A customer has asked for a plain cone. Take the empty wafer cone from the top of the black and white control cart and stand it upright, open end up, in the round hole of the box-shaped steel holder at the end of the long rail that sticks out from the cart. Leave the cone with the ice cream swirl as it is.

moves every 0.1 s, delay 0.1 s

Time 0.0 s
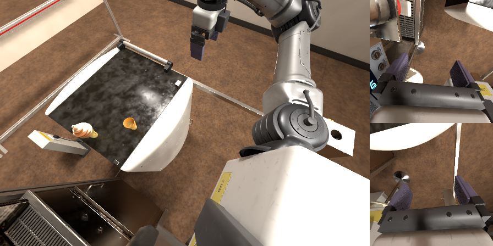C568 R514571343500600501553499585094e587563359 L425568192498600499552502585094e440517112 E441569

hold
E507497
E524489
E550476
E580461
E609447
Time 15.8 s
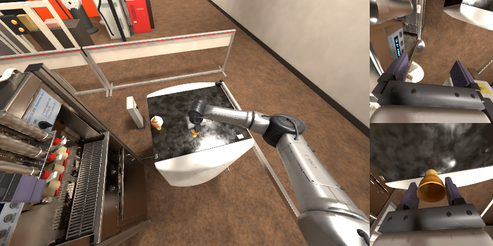C557 R512655338500600501597500523057e587598304 L415569253498600501597502524094e370520185 E486557

R500480500e500480500 L500480500e500480500
R500480500e500480500 L500480500e500480500
R500480500e500480500 L500479500e500480500
R500481500e500480500 L500481500e500480500
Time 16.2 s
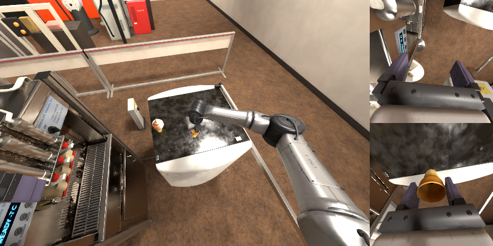C557 R512655338500600501597499523057e587598304 L415569253498600501597502524094e370520185 E486557

R500480500e500480500 L500480500e500480500
R500480500e500480500 L500480500e500480500
R500480500e500480500 L500480500e500480500
R500483500e499481500 L500484500e499481501
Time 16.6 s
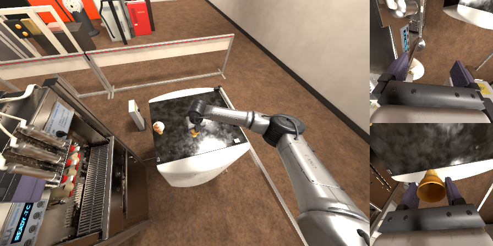C557 R512655338500600501597500523057e587598304 L415569253498600501597502524094e370520185 E486557

R500488500e499484499 L500488500e498484502
R500494500 Le498491501
hold
L500500500
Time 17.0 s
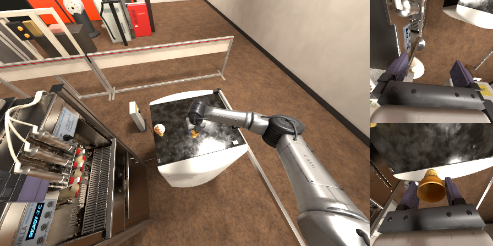C557 R512657339500600501597500523057e587599304 L415572253498600501597502524094e369521186 E486557

hold
hold
hold
R500500500 B500500498
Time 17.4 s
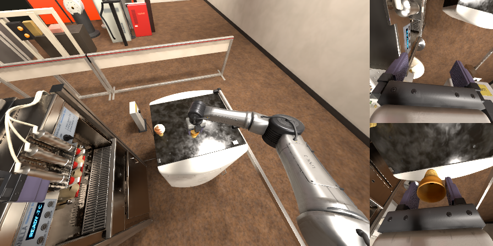C557 R512657338500600501597499523057e587599304 L415571253498600500597502524094e369521186 E486557

B500500493
B500500487
B500500480
B500500474
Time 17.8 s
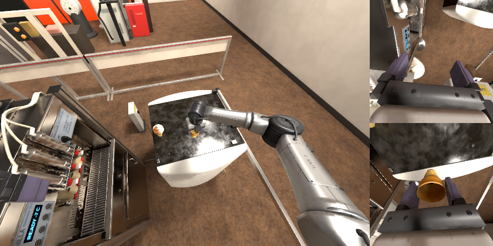C557 R512657338500600501597499523057e587599304 L415571253498600501597502524094e369521186 E486557

B500500467
B500500461
B500500455
B500500450
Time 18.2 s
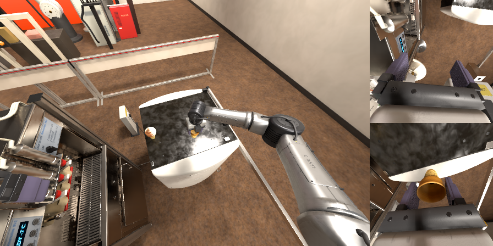C557 R512657338500600501597499523057e587599304 L415571253498600500597502524094e369521186 E486557

B500500445
B500500439
B500500434
B500500430
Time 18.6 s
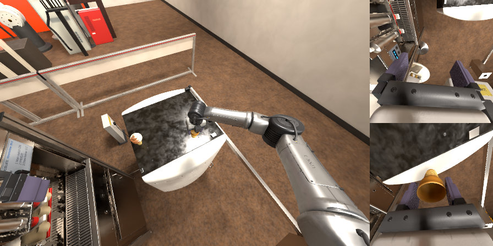C557 R512657338500600501597500523057e587599304 L415571253498600500597502524094e369520186 E486557

B500500427
B500500423
B500500420
B500500417
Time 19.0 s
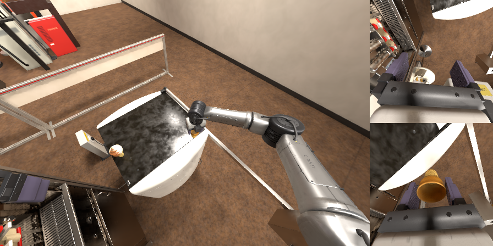C557 R512657338500600501597500523057e587599304 L415571253498600500597502524094e369520186 E486557

B500500415
B500500413
B500500411
B500500410
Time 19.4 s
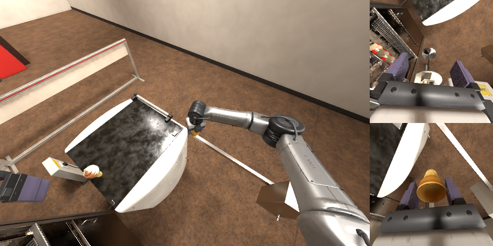C557 R512657338500600501597500523057e587599304 L415571253498600500597502524094e369520186 E486557

B500500411
B500500411
B500500411
B500500412
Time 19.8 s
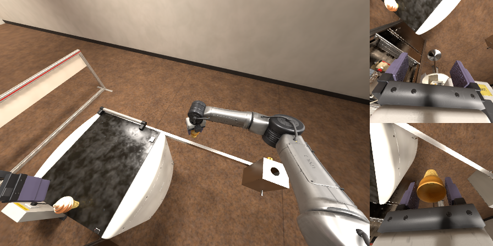C557 R512657338500600501597500523057e587599304 L415571253498600500597502524094e369520186 E486557

B500500414
B500500416
B500500419
B500500422
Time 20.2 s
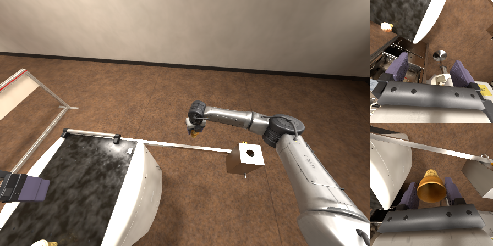C557 R512657338500600501597500523057e587599304 L415571253498600500597502524094e369520186 E486557

B500500425
B500500429
B500500433
B500500438
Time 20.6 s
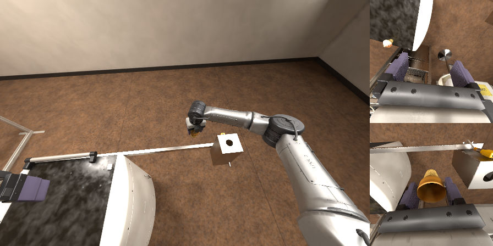C557 R512657338500600501597500523057e587599304 L415571253498600500597502524094e369520186 E486557

B500500443
B500500448
B500500453
B500500459
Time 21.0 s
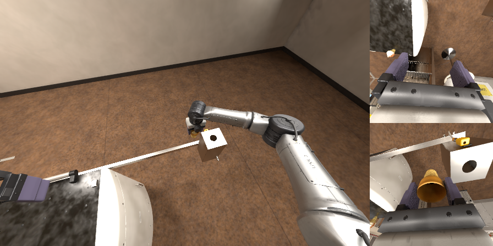C557 R512657338500600501597500523057e587599304 L415571253498600500597502524094e369520186 E486557

B500500466
B500500472
B500500478
B500500484
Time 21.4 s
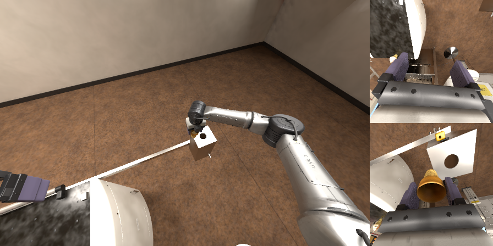C557 R512657338500600501597500523057e587599304 L415571253498600500597502524094e369520186 E486557

B500500491
hold
hold
R502501501
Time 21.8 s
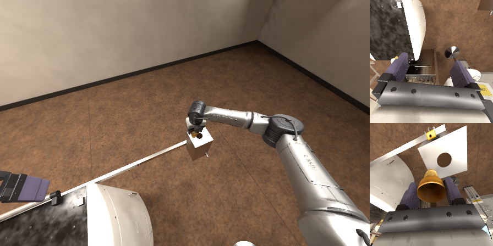C557 R512657338500600501597500523057e587599304 L415571253498600500597502524094e369521186 E486557

R505501503
R508503505
R510504507
R513506508
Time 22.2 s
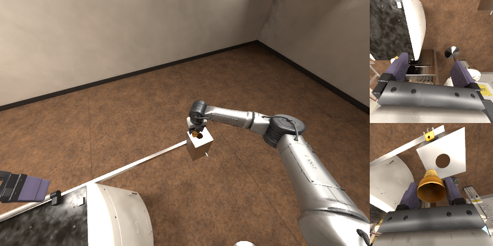C557 R514658340500600501597500523057e588599304 L415571253498600501597502524094e369521186 E486557

R514508509
R513510509
R511510507
R509509505
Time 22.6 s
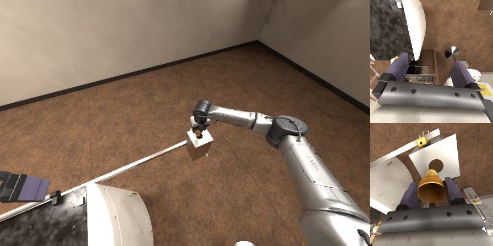C557 R519661343500600501597500523057e590600303 L415571253498600501597502524094e369521186 E486557

R506510503
R503510502
R502511500
R501510500
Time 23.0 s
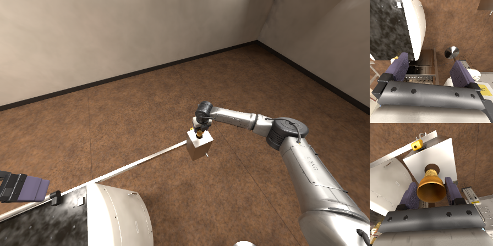C557 R522665345500600501597500523057e591601302 L415571253498600501597502524094e369521186 E486557

R500511499
R500511500
R500511500
R500510500
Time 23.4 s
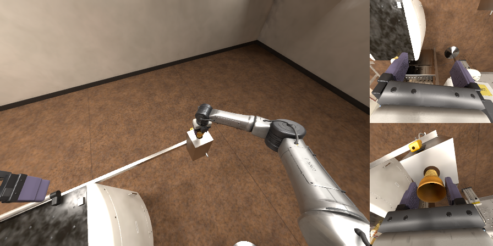C557 R522670344500600501597500523057e590603301 L415571253498600500597502524094e369521186 E486557

R500508500
R500507500
R500505500
hold
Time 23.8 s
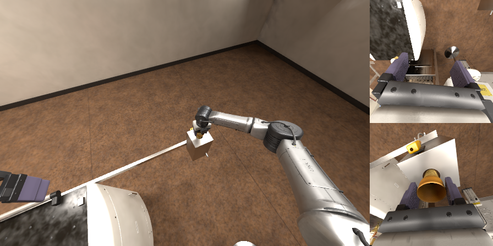C557 R522673344500600501597500523057e589605301 L415571253498600500597502524094e369521186 E486557

hold
hold
hold
R500502500
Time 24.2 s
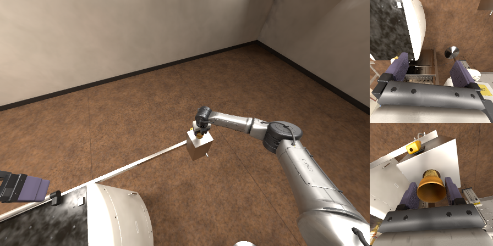C557 R522674344500600501597499523057e589605301 L415571253498600500597502524094e369521186 E486557

R500504500
R500507499
R500508499
R500509499
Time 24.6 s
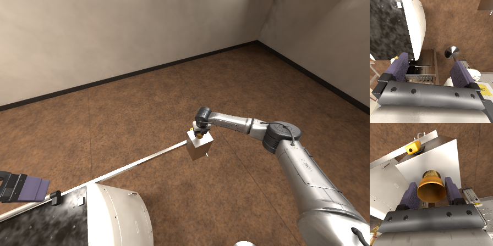C557 R522675344500600501597499523057e589606301 L415571253498600501597502524094e369521186 E486557

R500508500
R500508500
R500507500
R500506499
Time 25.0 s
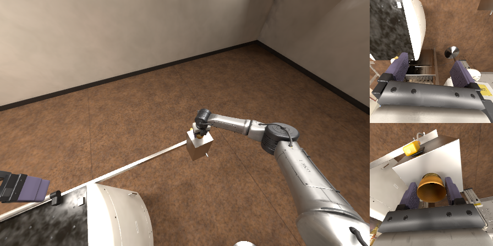C557 R522679344500600501597499523057e588608300 L415571253498600501597502524094e369521186 E486557

R500505500
R500504500
R500504500
hold
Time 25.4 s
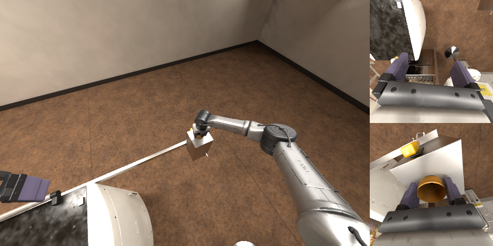C557 R522681344500600501597499523057e587609300 L415571253498600501597502524094e369521186 E486557

hold
hold
R500502498500500500519
hold
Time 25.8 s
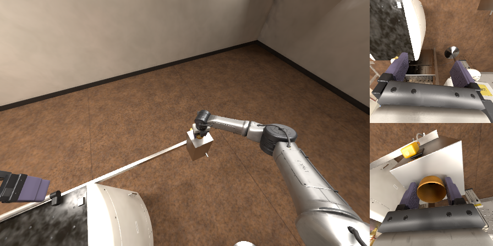C557 R522681344500600501597500523057e587609300 L415571253498600501597502524094e369521186 E486557

hold
hold
R500500501
hold
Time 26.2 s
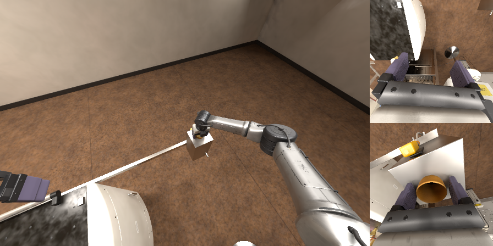C557 R522682344500600501597499523076e587609300 L415571253498600500597502524094e369521186 E486557

R500499500500500500506
R500496500
R501491501500500500508
R501485501
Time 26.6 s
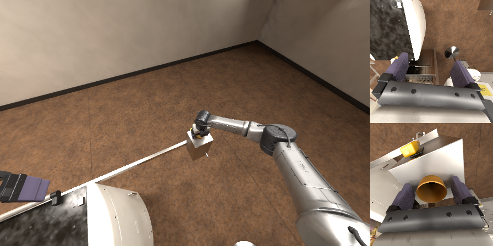C557 R522681344500600501597499523082e587609300 L415571253498600501597502524094e369521186 E486557

R500479500500500500504
R500474499
R500471496
R501468494
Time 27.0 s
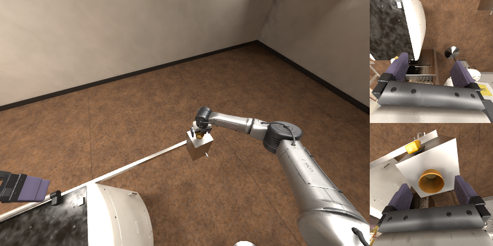C557 R522673344500600501597500523094e590605301 L415571253498600501597502524094e369521186 E486557

R501467491
R502467490
R502470489
R502474490
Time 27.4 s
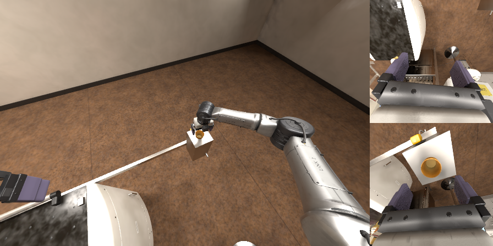C557 R523660341500600501597499523094e595599301 L415571253498600501597502524094e369521186 E486557

R501480492
R501485494
R500491495
R500496497
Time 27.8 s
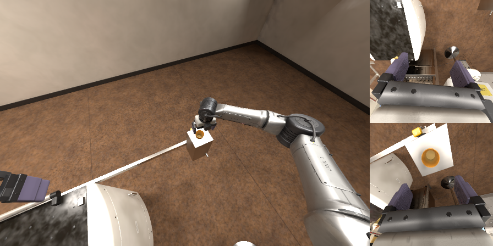C557 R523650337500600501597499523094e598595301 L415571253498600501597502524094e369521186 E486557

hold
hold
hold
hold
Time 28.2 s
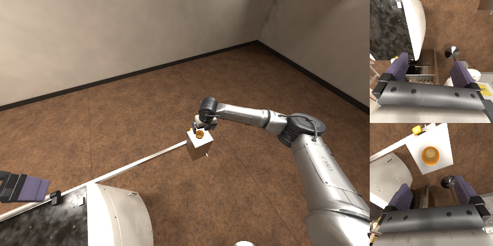C557 R523649336500600501597499523094e598594301 L415571253498600501597502524094e369521186 E486557

hold
hold
hold
hold
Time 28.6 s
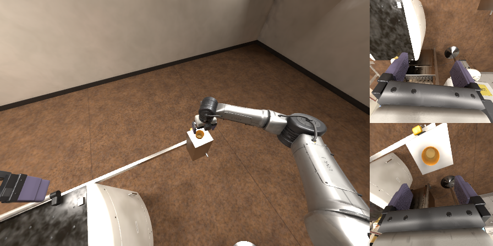C557 R523649336500600501597499523094e598595301 L415571253498600500597502524094e369521186 E486557

hold
hold
hold
hold
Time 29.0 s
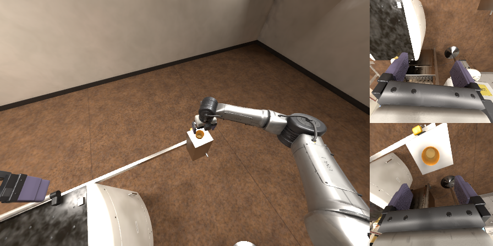C557 R523649336500600501597499523094e598595301 L415571253498600500597502524094e369521186 E486557

hold
hold
hold
hold
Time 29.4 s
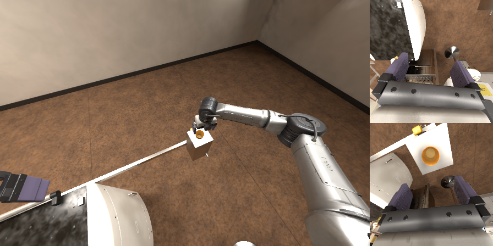C557 R523649336500600501597499523094e598595301 L415571253498600500597502524094e369521186 E486557

done
